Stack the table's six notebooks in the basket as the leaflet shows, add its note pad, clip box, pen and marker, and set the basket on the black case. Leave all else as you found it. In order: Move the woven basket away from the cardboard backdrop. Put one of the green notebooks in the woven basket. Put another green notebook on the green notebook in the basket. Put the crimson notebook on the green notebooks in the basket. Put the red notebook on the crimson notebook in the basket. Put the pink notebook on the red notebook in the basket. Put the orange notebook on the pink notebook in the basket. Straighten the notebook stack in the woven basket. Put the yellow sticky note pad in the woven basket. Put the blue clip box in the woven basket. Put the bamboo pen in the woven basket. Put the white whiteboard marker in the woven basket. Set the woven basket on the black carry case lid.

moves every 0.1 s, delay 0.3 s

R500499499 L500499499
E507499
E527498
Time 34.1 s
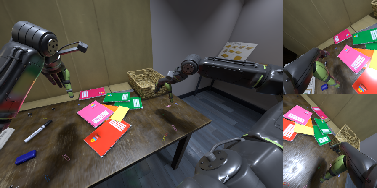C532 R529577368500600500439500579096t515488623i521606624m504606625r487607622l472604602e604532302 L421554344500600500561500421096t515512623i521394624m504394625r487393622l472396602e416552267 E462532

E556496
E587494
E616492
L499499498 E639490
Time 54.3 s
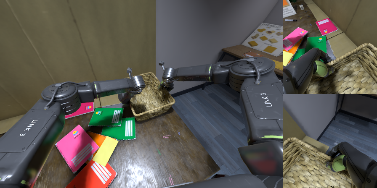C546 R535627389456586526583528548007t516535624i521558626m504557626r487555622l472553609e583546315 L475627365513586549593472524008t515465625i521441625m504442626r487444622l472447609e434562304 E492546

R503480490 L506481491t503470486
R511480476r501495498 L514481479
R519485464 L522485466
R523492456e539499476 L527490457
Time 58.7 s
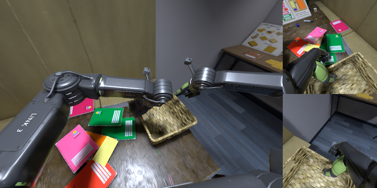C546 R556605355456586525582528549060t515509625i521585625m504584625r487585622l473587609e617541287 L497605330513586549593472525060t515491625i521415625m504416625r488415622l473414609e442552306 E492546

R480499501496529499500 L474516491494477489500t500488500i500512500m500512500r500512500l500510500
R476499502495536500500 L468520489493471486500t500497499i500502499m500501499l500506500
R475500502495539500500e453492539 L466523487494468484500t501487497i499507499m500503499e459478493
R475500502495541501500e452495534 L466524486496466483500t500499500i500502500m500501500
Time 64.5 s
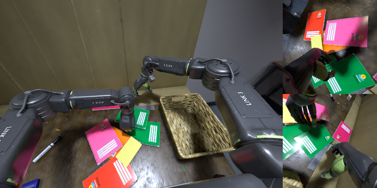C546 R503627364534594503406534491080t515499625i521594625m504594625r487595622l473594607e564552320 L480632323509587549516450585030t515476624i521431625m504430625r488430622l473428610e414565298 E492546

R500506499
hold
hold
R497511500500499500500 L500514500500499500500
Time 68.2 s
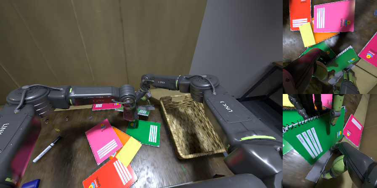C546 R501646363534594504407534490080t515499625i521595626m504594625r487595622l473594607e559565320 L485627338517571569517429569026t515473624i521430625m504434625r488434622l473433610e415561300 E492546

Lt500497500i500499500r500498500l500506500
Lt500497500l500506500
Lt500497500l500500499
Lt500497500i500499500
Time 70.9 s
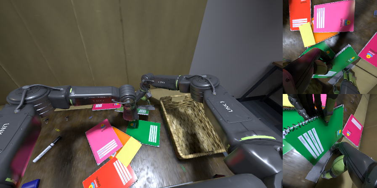C546 R501646364534594504407534490080t515499625i521594626m504594625r487595622l473594607e559565320 L485627338517571569517429569002t516451622i520433624m504434625r488436621l473435609e416560300 E492546

R490455521500498499500 L484473502504529500500
R503453503500491497500 L479478503505536500500
R523456482501483495500 L478482504505538499500
R541463470502480494500 L479484505506539499500
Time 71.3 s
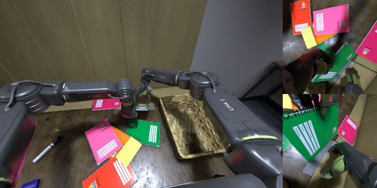C546 R499631372534594504407534488080t515499625i522594626m504594625r487595622l473594607e552559321 L481616338533569564533428560001t517450622i520432624m503436624r488438621l473436609e408554297 E492546

R549470464502479495500 L481484506505539498500
R552476463502479495500 L481484506505538498500
R552477464502479494500 L480484507505538497500t500480489i501514496m501508497r500502500
R552476463502480494500 L480485507504539496500
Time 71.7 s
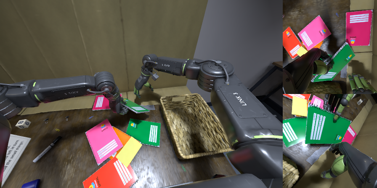C546 R511616364538591515414541468080t515499625i522594626m504594625r487595622l473594607e571547319 L475610339562565545556424533001t517450622i520432624m503436624r488438621l473436609e395552288 E492546

R552474462502480495500 L480484507503540496500
R553474462503479495500 L481483507503540495500t499480489r500501500
R554474462503479496500e548489461 L483482506503539495500
R554474462503480496500 L484483506502539495500e512499512
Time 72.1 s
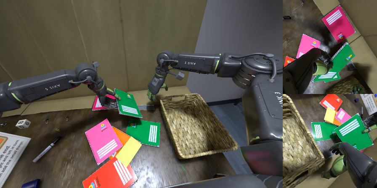C546 R533606350537588531431548446080t515499625i522594626m504594625r487595622l473594607e594540309 L466603341580559507560420495001t517450622i521432624m504436625r488439621l473436609e389553283 E492546

R553475462503480496500 L485484505501539495500e518497517
R546478466503482497500 L487485504500535495500e521496518
R537483471503485497500 L490488503500529496500
R522490482502491498500 L494493501500517498500
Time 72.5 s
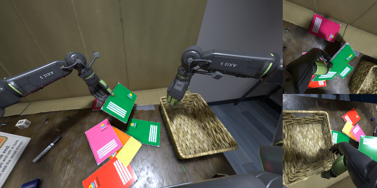C546 R555594335530583546453555431080t515499625i522594626m504594625r487595622l473594607e614537290 L458596343575554462540417463001t517450622i521432624m504436625r488438622l473436609e393553287 E492546

L497497500500506499500
L498499499t498481489r500500499
hold
hold
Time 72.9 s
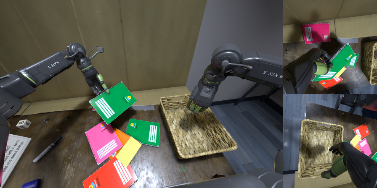C546 R568589326523581555468559426080t515499625i522594626m504594625r487595622l473594607e622540279 L454592343560550438522415452001t517450622i521432624m504436625r488438622l473436609e398552291 E492546

Lt498481490r500503499
B500500497
B499498490
B499497478
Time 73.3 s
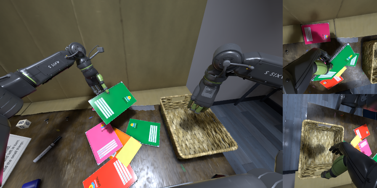C546 R568589326524581554468559426080t515499625i522594626m504594625r487595622l473594607e622540279 L454592343561550438522415452002t517451622i521433624m504436625r488438621l473436609e398553291 E492546

B498495466
B497494456
B496492446
B495491438
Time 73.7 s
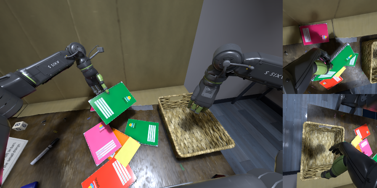C546 R568589326524581554468559426080t515499625i522594626m504594625r487595622l473594607e622540279 L454593343561550438521415452002t517451622i521433624m504436625r488439621l473436609e399552291 E492546

B495490431
B495490426
B495489422
B494489421
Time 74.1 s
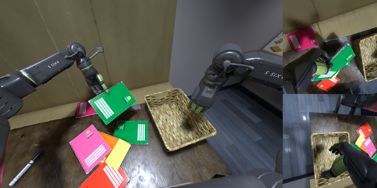C546 R568589326524581554468559426080t515499625i522594626m504594625r487595622l473594607e622540279 L454592343561550438522415452002t517451622i521433624m504436625r487439621l473436609e398552291 E492546

B494489422
B494489423
B495489426
B495491432
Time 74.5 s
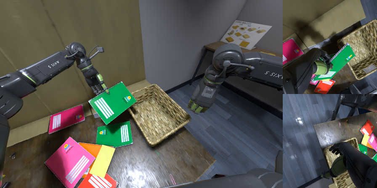C546 R568589326523581554468559426080t515499625i522594626m504594625r487595622l473594607e622540279 L454592343560550438522415452002t517451622i521433624m504436625r487439621l473436609e398552291 E492546

B496492440
B496493449
B497494459
B498495469
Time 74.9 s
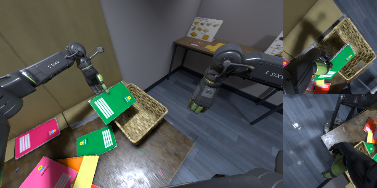C546 R568589326523581554468559426080t515499625i522594626m504594625r487595622l473594607e621540279 L454592343560550438522415452002t517451622i521433624m504436625r487439621l473436609e398552291 E492546

B499497480
hold
hold
Lt497481489r500502500
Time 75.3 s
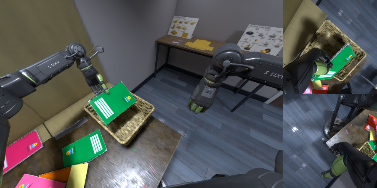C546 R568589326523581554468559426080t515499625i522594626m504594625r487595622l473594607e622540279 L454592343560550438522415452002t517451622i521433624m504436625r487439621l473436609e398553292 E492546

hold
hold
hold
L499511500500497500500
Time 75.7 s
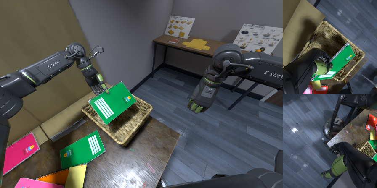C546 R568589326524581554468559426080t515499625i522594626m504594625r487595622l473594607e622540279 L454593343561550438522415452002t516451622i521433624m504436625r487438621l473436609e398553291 E492546

L498525501499494500500
L498536501499493499500
L498541501499494499500
L499543500499496500500
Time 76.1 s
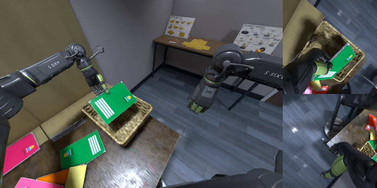C546 R568589326523581554468559426080t515499625i522594626m504594625r487595622l473594607e622540279 L454598344563550440524415454002t516451622i521433624m504436625r487438621l473436609e397555291 E492546

L500542500500497500500
L500540499
L500538498
L500530497
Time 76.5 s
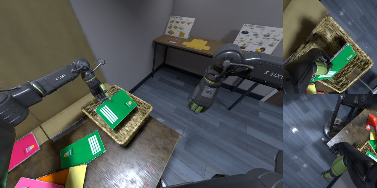C546 R568589326524581554468559426080t515499625i522594626m504594625r487595622l473594607e622540279 L454614345567549444526414456002t516451622i521433624m504436625r487438621l473436609e398564290 E492546

L499521498
L499510499
L499503499
hold
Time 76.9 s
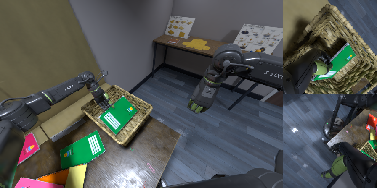C546 R568589326524581554468559426080t515499625i522594626m504594625r487595622l473594607e622540279 L454630344567549445526414456002t516451622i521433624m504436625r487438621l473436609e400571289 E492546

hold
Lt498486493i500510497m501506498r500501500
Lt499495498i500504499m500502499
L500499499t500501500i500499500m500499500r500499500l500499500
Lt500503500i500497500m500497500r500497500l500496500
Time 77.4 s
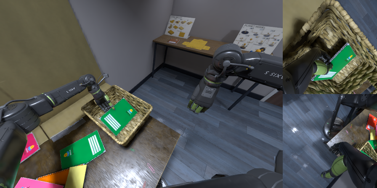C546 R568589326524581554468559426080t515499625i522594626m504594625r487595622l473594607e622540279 L454631344567549445526414456002t516451622i521433624m504436625r487438621l473436609e400571289 E492546

Lt499504500i500495500m500495500r500496500l500495500
Lr500496500l500497500
Lr500498500
Lt500501500
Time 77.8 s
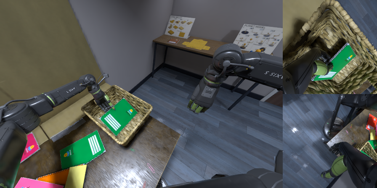C546 R568589326524581554468559426080t515499625i522594626m504594625r487595622l473594607e622540279 L454631344567549445526414456008t516454622i521429624m504432625r487436622l473433609e400571289 E492546

L499500499500499501500
L498502499501496506500i500501500
L498505501502493512500
L498506502502492515500
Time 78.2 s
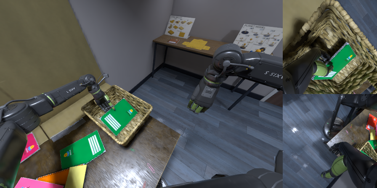C546 R568589326524581554468559426080t515499625i522594626m504594625r487595622l473594607e622540279 L454631344568549445527414456013t516456622i521427624m504430625r487433622l473432609e400571289 E492546

L498508502503492517500i500503500m500502500
L497512502505493517500i500505500m500505500
L496516503508496516500i500508500
L495519503509499514500i500507500r500501499
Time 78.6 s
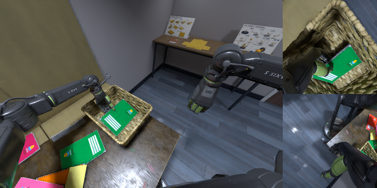C546 R568589326524581554468559426080t515499625i522594626m504594625r487595622l473594607e622540279 L453636346560567455552425458011t516456622i521429624m504431625r487433622l473432609e400568290 E492546

L495518503510500513500e505497504
L492513505509500511500i500504499
L489505507507500509500m500502499
L492488504t501495498i500506498r501503499
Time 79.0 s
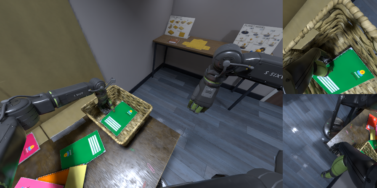C546 R568589326524581554468559426080t515499625i522594626m504594625r487595622l473594607e622540279 L451644348547581465565441452010t515459623i521434625m504434625r487432622l473432609e402567292 E492546

L498469500501500502500t501493497
L504451495t500499499r500501500
L508441491t499511502i500498501m500499501r500499501
L509436492t499514503i500496502
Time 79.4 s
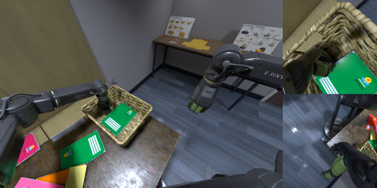C546 R568589326524581554468559426080t515499625i522594626m504594625r487595622l473594607e622540279 L448637350540587470570450448004t516456621i521439623m504436624r488435620l473432609e401563292 E492546

L507441493500500500500t499512502i500495502m500498501l500499500
L504463496t500507501
L501487498
Lt500502500
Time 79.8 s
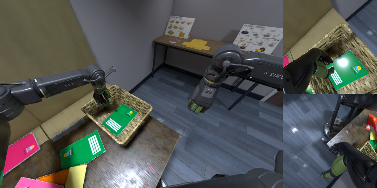C546 R568589326524581554468559426080t515499625i522594626m504594625r487595622l473594607e622540279 L451614348540587471570451448018t515468624i521435625m504434625r488433621l473432609e398551291 E492546

hold
Lt500501500
hold
R500499499500496500500 L495498494500505500500t500504500i500497500m500497500r500497500l500497500
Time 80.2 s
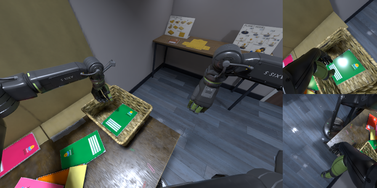C546 R568589326524581554468559426080t515499625i522594626m504594625r487595622l473594607e622540279 L452611347540587471570450448023t515472624i521434625m504434625r488433621l473431609e398550291 E492546

R500499499500488500500 L487497485499513500500
R501498499500479500500 L478495474499522499500
R502497499500471500500 L471493464499530498500
R503497499500466500500 L465492459499536499500
R503497499500464500500 L463492457499538499500
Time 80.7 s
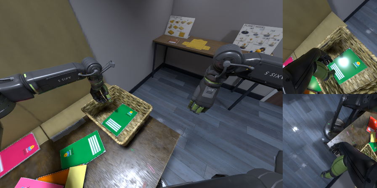C546 R568589326517581556477559423080t515499625i522594626m504594625r487595622l473594607e622541278 L448611343536587465563450440029t515475624i521431625m504431625r488431622l473428609e392549286 E492546

R503498501500466500500 L465493460498536499500
R502498502500470499500 L469495465498532500500
R501498501500479500500 L479496476498523500500e487497478
R501499500500490500500 L490497489499511500500
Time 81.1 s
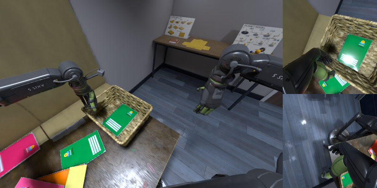C546 R568588327484581557521559422080t515499625i522594626m504594625r487595622l473594607e625544275 L431607324512585449518448417030t515476624i521431626m504431625r488430622l473428609e378549270 E492546

hold
L500499499
hold
B497501505
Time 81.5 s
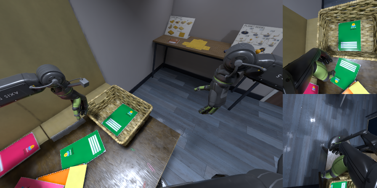C546 R568588327473581552536559428080t515499625i522594626m504594625r487595622l473594607e625544274 L425606317500585447501447415030t515476624i521431626m504431625r488430622l473428609e375548264 E492546

B489504518
B477509536
B466512551
B460514560
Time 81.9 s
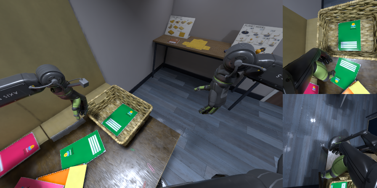C546 R568588327474581552536559427080t515499625i522594626m504594625r487595622l473594607e624544273 L425606317500585447501447415030t515476624i521431626m504431625r488430622l473428609e374548261 E492546

B460514562
B464512556
B472509543
B484506525
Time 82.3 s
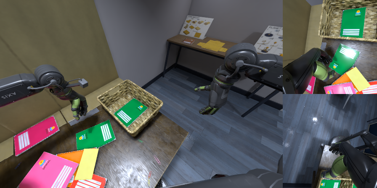C546 R569587327474581553536559428080t515499625i522594626m504594625r487595622l473594607e626544274 L425606317501585447501447415030t515476624i521431626m504431625r488430622l473428609e375548264 E492546

hold
hold
hold
hold
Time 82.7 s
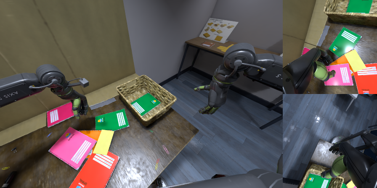C546 R569588328474581553536559428080t515499625i522594626m504594625r487595622l473594607e626544276 L425606318501585447501447415030t515476624i521431626m504431625r488430622l473428609e375548266 E492546

hold
hold
hold
hold
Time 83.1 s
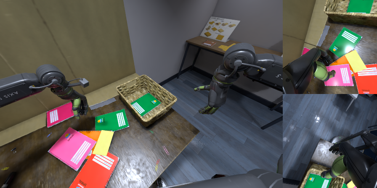C546 R568588327474581552536559427080t515499625i522594626m504594625r487595622l473594607e625544273 L425606317501585447501447415030t515476624i521431626m504431625r488430622l473428609e374548264 E492546

hold
hold
L500513499
L500529499
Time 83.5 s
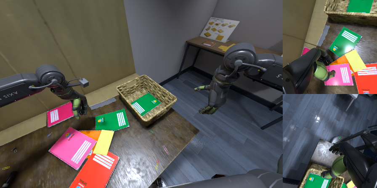C546 R568588327474581553536559427080t515499625i522594626m504594625r487595622l473594607e625544274 L425606317501585447501447415030t515476624i521431626m504431625r488430622l473428609e375548264 E492546

L500543499
L499549499
L499545499
L499535498
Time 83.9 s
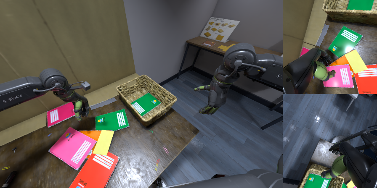C546 R568588327474581553536559427080t515499625i522594626m504594625r487595622l473594607e625544274 L425615318501585447501447415030t515476624i521431626m504431625r488430622l473428609e375552265 E492546

L500520498501501500500
hold
hold
hold
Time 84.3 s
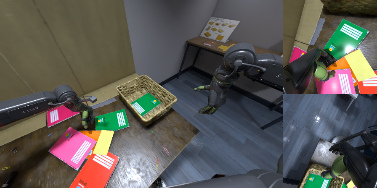C546 R568588327474581552536559427080t515499625i522594626m504594625r487595622l473594607e625544274 L425633317500585447500447415030t515476624i521431626m504431625r488430622l473428609e376559266 E492546

L502512499500499500500
L504525499501498500500
L503529499e505509506
L501523499
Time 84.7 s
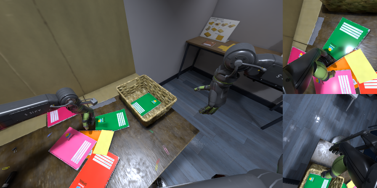C546 R568588327474581553536559427080t515499625i522594626m504594625r487595622l473594607e625544274 L425633317500585447500447415030t515476624i521431626m504431625r488430622l473428609e376560266 E492546

L500513499
L500504497
L500500490
L500500480
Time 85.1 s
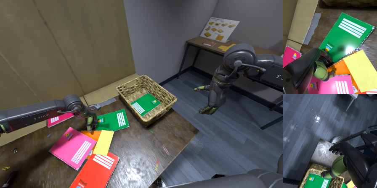C546 R568589327474581552536559427080t515499625i522594626m504594625r487595622l473594607e625544274 L426645317501585447502447415030t515476624i521431626m504431625r488430622l473428609e378563268 E492546

L500502473
L501505469
L501505471
L500501475
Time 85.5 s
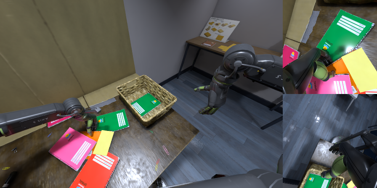C546 R568589327474581552536559427080t515499625i522594626m504594625r487595622l473594607e625544274 L426646312501585448502448415031t515476624i521431626m504430625r488430622l473428609e375564264 E492546

L500485487
L500471498
L500465504
L501468503
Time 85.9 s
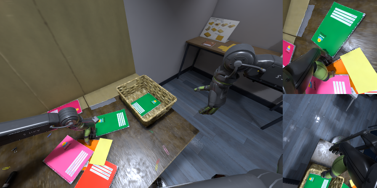C546 R568588327474581553536559427080t515499625i522594626m504594625r487595622l473594607e625544274 L427647301501585448502448415031t515476624i521431626m504429626r488430622l473428609e372563258 E492546

L500481500
L500493499
hold
hold
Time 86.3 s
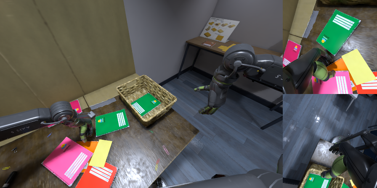C546 R568589327474581553536559427080t515499625i522594626m504594625r487595622l473594607e625544274 L427633302501585448502448415030t515476624i521431626m504430625r488430622l473428609e371559256 E492546

R485499498500501500500t500505500i499495500m500494500r500495500l500494502 L497499504500490500500t500506500i500494500m500494500r500494500l500494500
R468499496499502500500t500511500i499489500m500488500r500489500l500488502 L494499508501479500500t500518500i500482500m500482500r500487501l500483500
R451499494499503499500i500489500m500488500r500489500l499488501 L492500511501469500500t500524501i500476500m500481501r500479501l500478498
R441498494498504499500t500510500i500489500m500488500r500488500l499491499 L491500512501463501500t500518500m500483500e499498500
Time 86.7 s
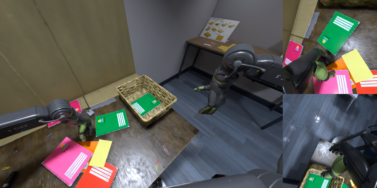C546 R568589327474581553536559427080t515499625i522594626m504594625r487595622l473594607e624543276 L427633302502585448503448415031t515476624i521431626m504430625r488430622l473428609e371559257 E492546

R436499494498504499500t500509500i500489500m500488500r500488500l499491499e458479548 L490499512501460501500m500490499r500488499l500493498e500498502
R437502494498504499500t500509500i500488500m500488500r500488500l500495500e452480546 L491498513502459501500m500495499e501500502
R438509493498503500500t500509500i500494500m500495500r500495500l500494500e448486543 L492498512502458501500e502501503
R439517492498503500500t500505500r500496500 L493498511501459502500
